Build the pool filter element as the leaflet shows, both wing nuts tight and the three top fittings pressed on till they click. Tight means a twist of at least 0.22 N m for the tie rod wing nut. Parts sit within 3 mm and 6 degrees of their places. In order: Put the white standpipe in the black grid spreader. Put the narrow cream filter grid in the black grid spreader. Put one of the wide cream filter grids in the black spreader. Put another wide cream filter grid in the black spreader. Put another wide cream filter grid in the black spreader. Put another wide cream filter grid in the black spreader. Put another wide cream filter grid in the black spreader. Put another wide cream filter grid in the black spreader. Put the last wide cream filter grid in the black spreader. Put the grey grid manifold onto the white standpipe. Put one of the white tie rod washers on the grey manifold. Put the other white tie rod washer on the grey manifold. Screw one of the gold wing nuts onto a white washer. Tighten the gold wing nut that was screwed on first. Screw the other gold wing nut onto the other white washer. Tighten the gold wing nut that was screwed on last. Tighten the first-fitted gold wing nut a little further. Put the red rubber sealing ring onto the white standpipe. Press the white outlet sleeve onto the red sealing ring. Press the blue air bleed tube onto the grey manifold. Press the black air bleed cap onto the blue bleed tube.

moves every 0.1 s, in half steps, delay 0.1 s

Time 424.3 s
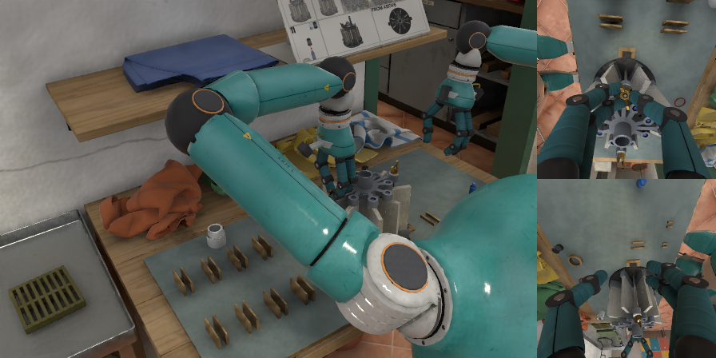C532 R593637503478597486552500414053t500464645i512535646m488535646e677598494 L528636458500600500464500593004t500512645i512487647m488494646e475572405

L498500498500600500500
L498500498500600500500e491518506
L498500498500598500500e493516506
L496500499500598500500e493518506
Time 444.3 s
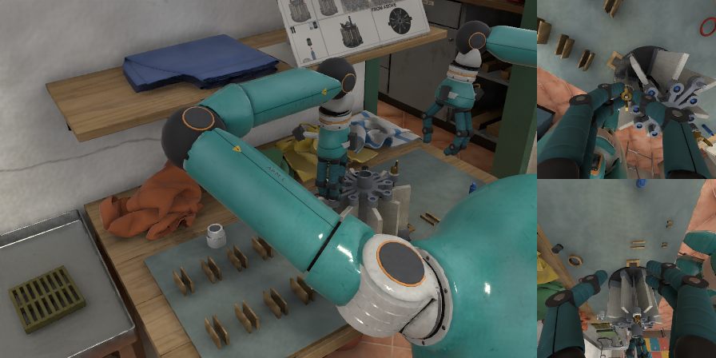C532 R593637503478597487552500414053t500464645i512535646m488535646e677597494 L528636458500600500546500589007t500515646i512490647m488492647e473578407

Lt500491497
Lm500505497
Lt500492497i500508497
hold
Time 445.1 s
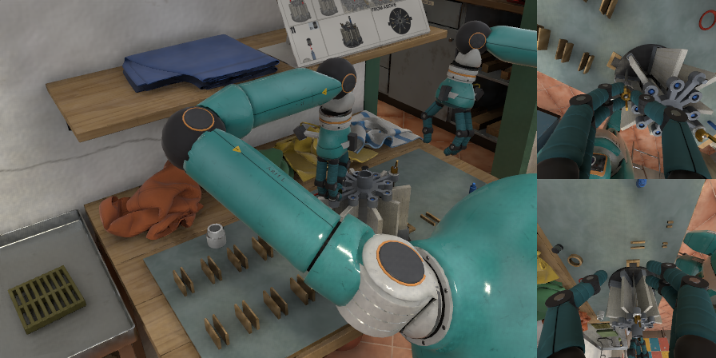C532 R593637503478597487552500414053t500464645i512535646m488535646e677597494 L528636458500600500559500581005t500513646i512490647m488492646e473579408

L500500500500570500500t500492497i500509497m500504499e496508501
L498500500500582500500e495514503
L498500500500590500500e493518506
L498502500500592500500e493520506
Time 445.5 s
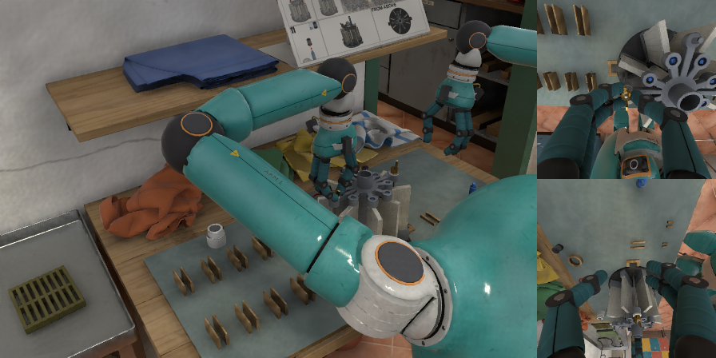C532 R593637503478597487552500414053t500464645i512535646m488535646e677597494 L528636457500600500591501542005t500513646i512490647m488492646e472580408

L500502500500594500500t500490496i500510496m500505498e495518505
L500500500500594500500t500491496i500509496m500504498e495520505
L500500500500594500500t500490496m500505498e495520505
L500502500500592500500t500491496m500504498e495518507
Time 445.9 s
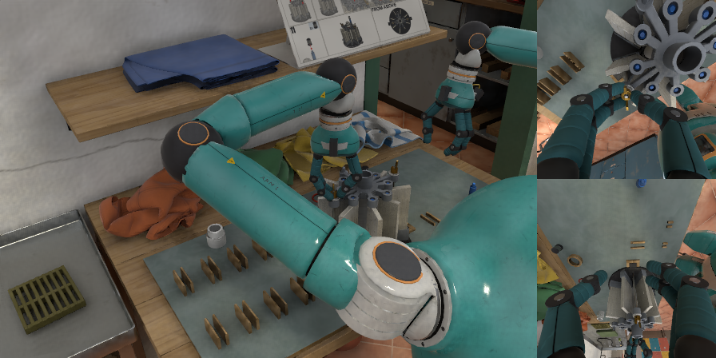C532 R593637503478597487552500414053t500464645i512535646m488535646e676598494 L528636457499600500596501474005t500513646i512491647m488493646e471584410

L500502500500592500500t500492497i500508497m500503499e495518507
L500502500498592500500e497518507
L498502500498594500500i500509496m500504498e497520507
L500500500498594500500t500490496i500510496e497518507
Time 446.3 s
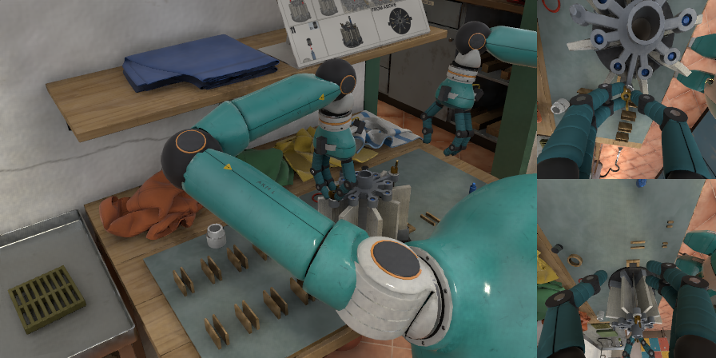C532 R593638503478597486552500414053t500464645i512535646m488535646e677597494 L528636457499600500558500418005t500513646i512490647m488493646e470588411

L498500500500592500500t500489495i500511495m500505497e497516505
L498502500500594498500t500492497i500509497m500503499e499518506
L500500500498592500500
L500500500498594500500i500509496
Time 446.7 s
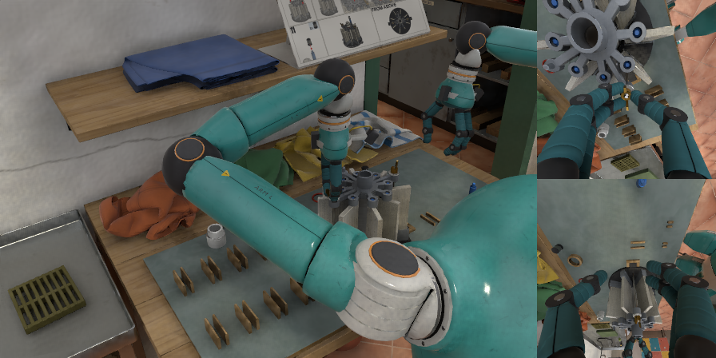C532 R593637503478597486552500414053t500464645i512535646m488535646e677598494 L527636457500600500492500400005t500513646i512490647m488493646e470592412

L500502502500588500500t500491496i500510495m500504498
L500502500500578500500t500492497i500509496m500503499
L500500500500564500500e501506504
L500500500498548500500
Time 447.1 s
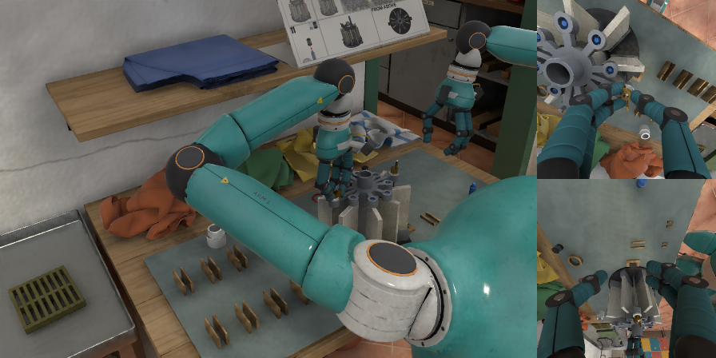C532 R593637503478597487552500414053t500464645i512535646m488535646e677598494 L527636458500600500436500423005t500513646i512490647m488493646e470596414

L500502500500528500500
L500502500500512500500
Lt500491496i500510496m500504498
Lt500490496i500511496m500505498
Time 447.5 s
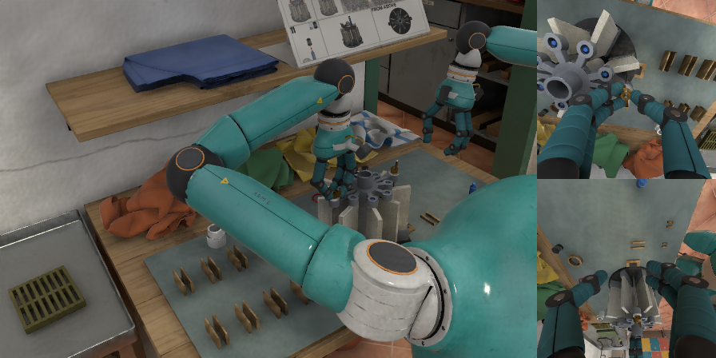C532 R593637503478597486552500414053t500464645i512535646m488535646e677598494 L527636458500600500423500436004t500513645i512490647m488493646e470597414

Lt500489495i500512495m500506497
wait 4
Lt500495498i500506498m500503499
Lt500500501i500501500m500501500
Lt500501500i500498500m500498500
Lt500503500i500497500m500497500
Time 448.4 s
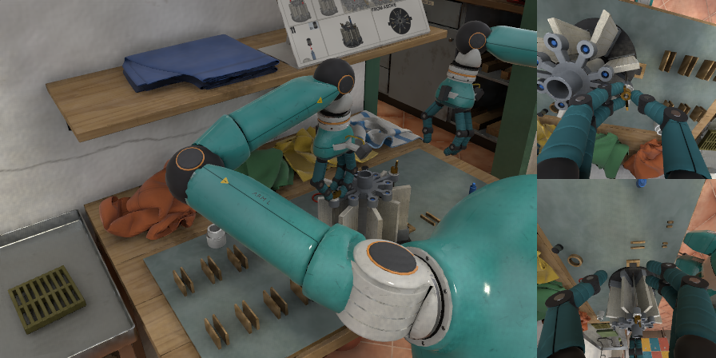C532 R593637503478597487552500414053t500464645i512535646m488535646e677598494 L528636458500600500423500436006t500514646i512490647m488492646e470597414

Lt500504499i500496500m500495500
L500500500t500508499i500491499m500489500
Lt500515500i500482499m500482500
Lt500511500
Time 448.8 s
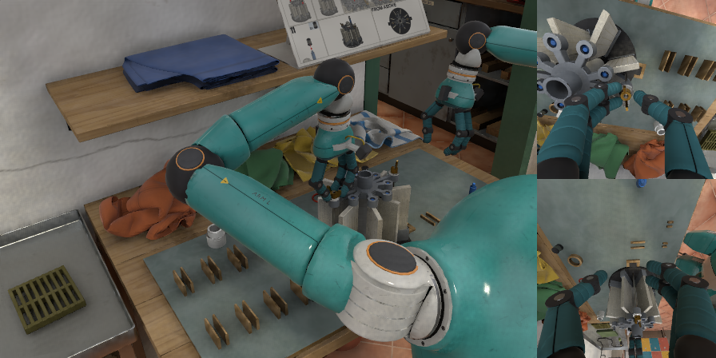C532 R593637503478597487552500414053t500464645i512535646m488535646e677598494 L527636458500600500423500436019t500520645i512483647m488485646e470597414

Li500491500
hold
L500500500500494500500
L500500500500486500500i500501500
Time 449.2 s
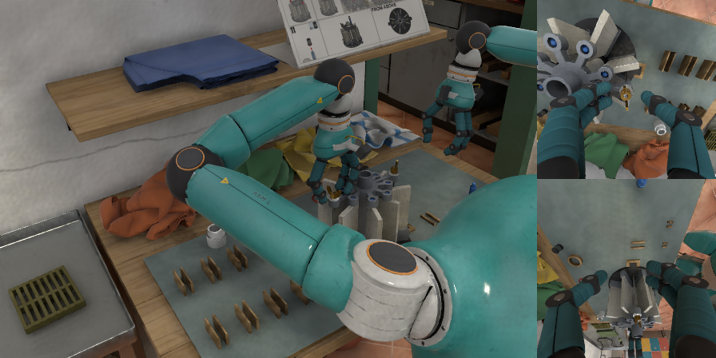C532 R593637503478597487552500414053t500464645i512535646m488535646e677598494 L527636458500600500424500435040t500529645i512471646m488472646e470597414

L500500500500476500500
L500500500500468500500
L500500500500454500500
L500500500500438500500
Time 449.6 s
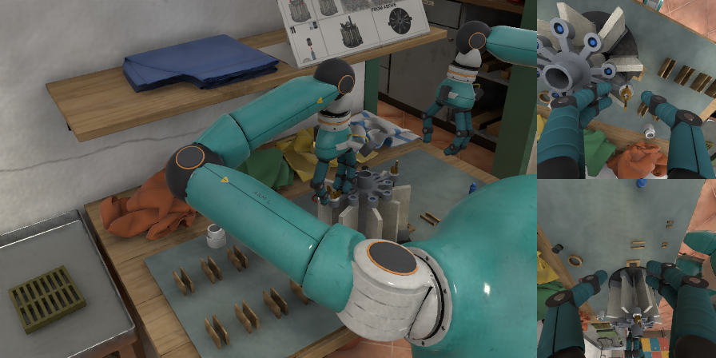C532 R593637503478597487552500414053t500464645i512535646m488535646e677598494 L527636458500600500442500418040t500529645i512472646m488472646e470596414

L500500498500418500500e500480492
L500500498500404500500e500478490
L500500500500396500500e500478490
L500502500500394500500e500482492
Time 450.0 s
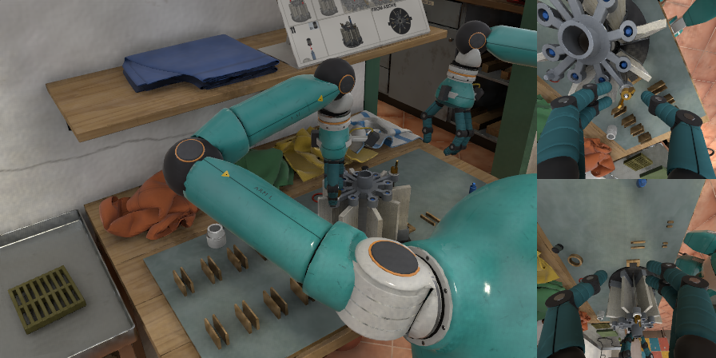C532 R593637503478597486552500414053t500464645i512535646m488535646e677597494 L527637457500600500497500400040t500529645i512472646m488472646e470593413

L500498500502392500500e502478491
L502500498500394500500e502480491
L502500498500394500500e503480493
L502500500500392500500e503480493
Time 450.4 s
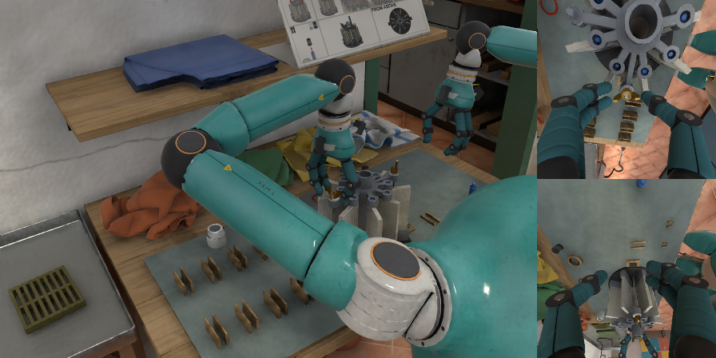C532 R593637503478597486552500414053t500464645i512535646m488535646e677598494 L528636457500600500576500435040t500529645i512472646m488472646e470588411

L502498502502392500500e505476493
L500504500500392500500e505482493
L500498502500394500500e507478492
L500500502500392500500e507480494
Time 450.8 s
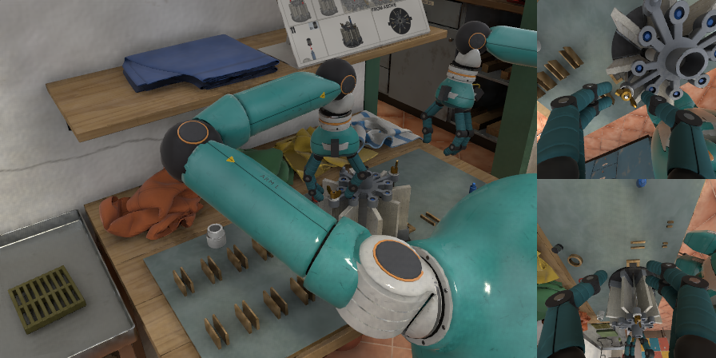C532 R593637503478597486552500414053t500464645i512535646m488535646e677597494 L528637457500600500600500500040t500529645i512472646m488472646e471584410

L502498502500392500500e507478492
L502500502500392500500e507478492
L500500500500394500500e507478492
L500498502502394500500
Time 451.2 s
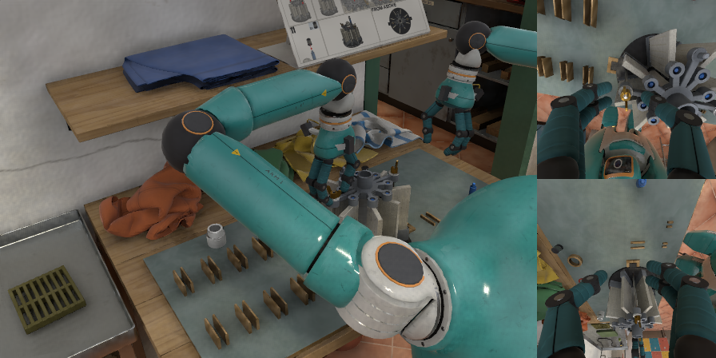C532 R593637503478597487552500414053t500464645i512535646m488535646e676598494 L528636458500600500569500572040t500529645i512472646m488472646e472580408

L498502500500392500500
L498500500500392500500
L498500500500392500500e510474492
L500500500500394500500
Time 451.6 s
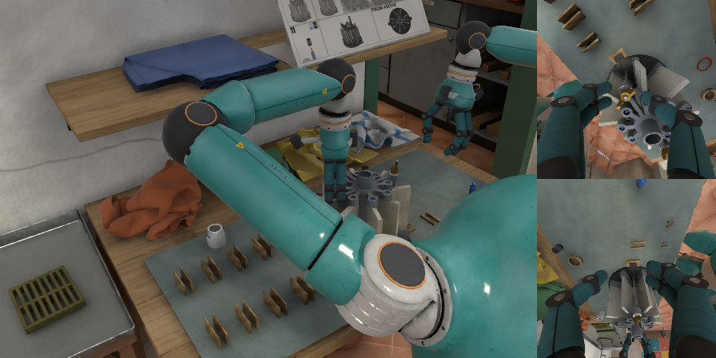C532 R593637503478597486552500414053t500464645i512535646m488535646e677597494 L528636458500600500486500599040t500529645i512472646m488472646e474574406

L500500500500394500500
L500500500500394500500
L498498500500394500500e514474491
L498500500500394500500e516472490
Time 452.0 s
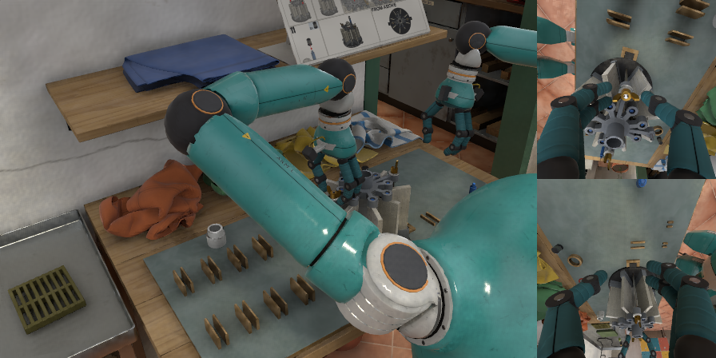C532 R593637503478597486552500414053t500464645i512535646m488535646e677597494 L528636458500600500426500567040t500529645i512472646m488472646e476571405

L500500500500392500500
L498500500500392500500
L498500500500398500500
L500500498500410500500
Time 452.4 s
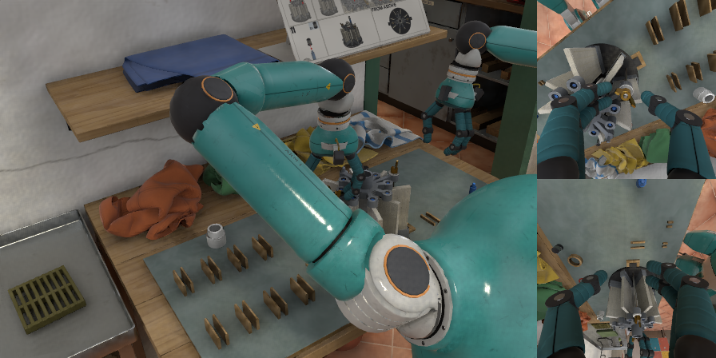C532 R593637503478597487552500414053t500464645i512535646m488535646e677597494 L527636458500600500401500485040t500529645i512472646m488472646e479564403

L500498500500426500500e515478493
L500500500500446500500
L500500500500468500500
L500500498500486500500
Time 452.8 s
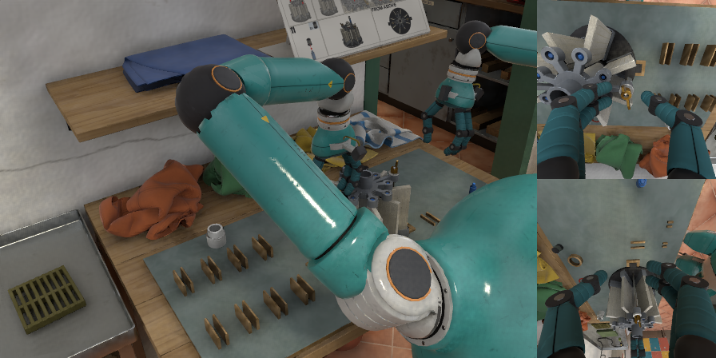C532 R593637503478597487552500414053t500464645i512535646m488535646e677597494 L527636458500600500415500447040t500529645i512472646m488472646e481561401

hold
L500500500
hold
Lt500495500i500505500m500505500
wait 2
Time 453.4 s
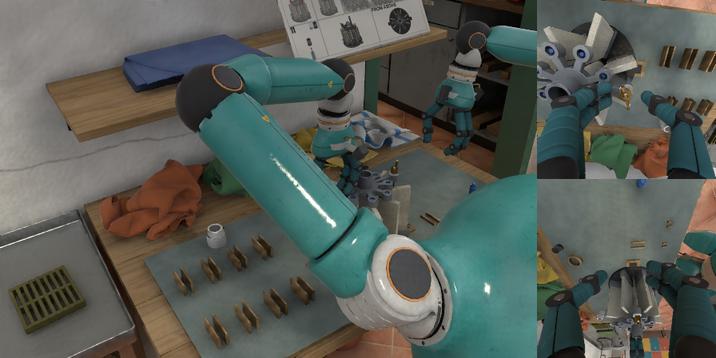C532 R593637503478597487552500414053t500464645i512535646m488535646e677597494 L527636458500600500417500444035t500527645i512474646m488474646e482561401

Lt500496500i500505500m500504500
Lt500496500m500504500
Lt500496500i500504500m500504500
Lt500496500i500504500m500504500
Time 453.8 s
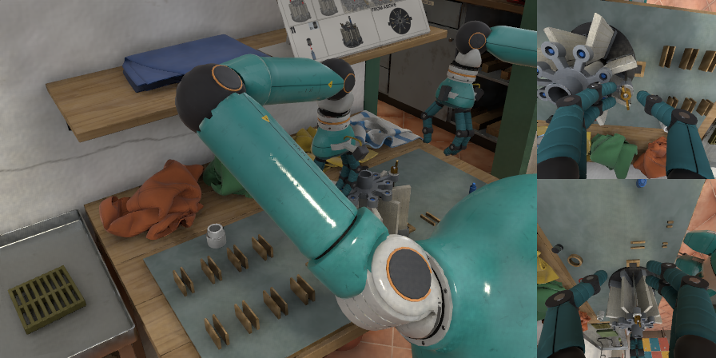C532 R593637503478597487552500414053t500464645i512535646m488535646e677597494 L527636458500600500417500444026t500522645i512479646m488478646e482561401

Lt500496500i500504500m500504500
Lt500496500i500504500m500504500
Lt500496500i500505500m500504500
Lt500496500m500504500
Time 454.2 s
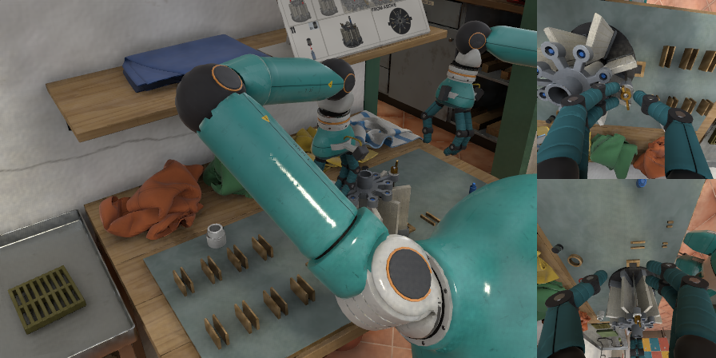C532 R593637503478597487552500414053t500464645i512535646m488535646e677597494 L527636458500600500417500445016t500517645i512484646m488483646e482561401

Lt500496500i500505500m500504500
Lt500496500i500505500m500504500
Lt500501500i500505500m500504500
Lt500501500i500499500m500504500
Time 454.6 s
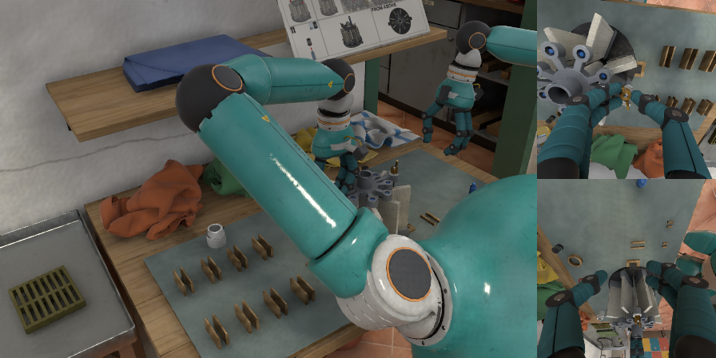C532 R593637503478597487552500414053t500464645i512535646m488535646e677597494 L527636458500600500417500445009t500514646i512488647m488488646e482561401

Lm500505500
Li500499499m500505500
Lm500505500
Lt500496499i500504499m500502499
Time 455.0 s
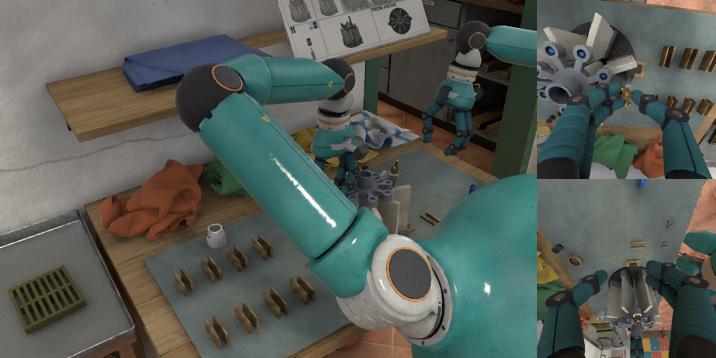C532 R593637503478597487552500414053t500464645i512535646m488535646e677597494 L527636458500600500417500444008t500515646i512487647m488492647e482561401

Lt500490496i500508497m500505497
Lt500490496i500509497m500506497
Lt500489495i500509496m500507496
Lt500487495i500512496m500509496
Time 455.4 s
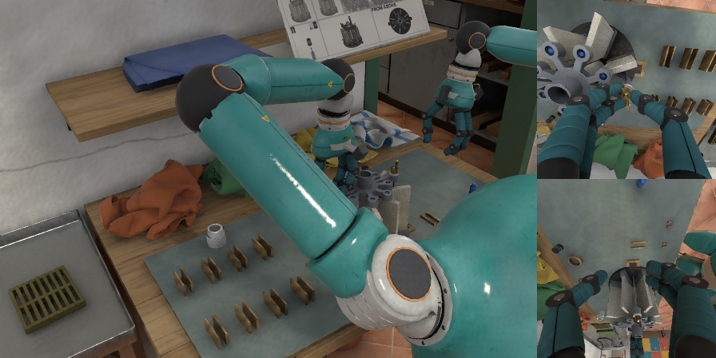C532 R593637503478597487552500414053t500464645i512535646m488535646e677597494 L527636458500600500417500444004t500513645i512488646m488494646e482561401

Lt500487494i500512495
Lm500509496
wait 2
L500500500500512500500
L500500500500524500500
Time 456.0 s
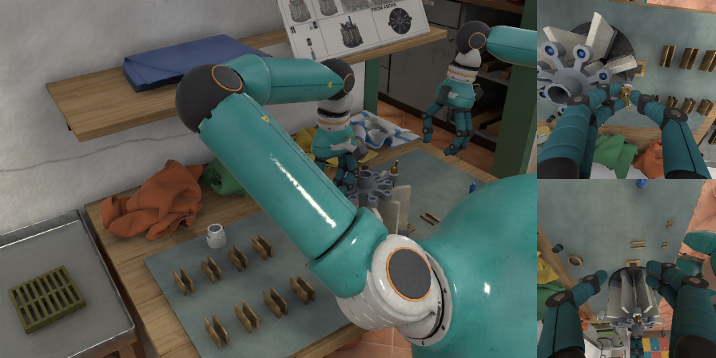C532 R593637503478597487552500414053t500464645i512535646m488535646e677597494 L527636458500600500417500444003t500512645i512489646m488494646e481561401

L500500500500526500500
L500500500500528502500
L500500500500540502500
L502500500498552500500
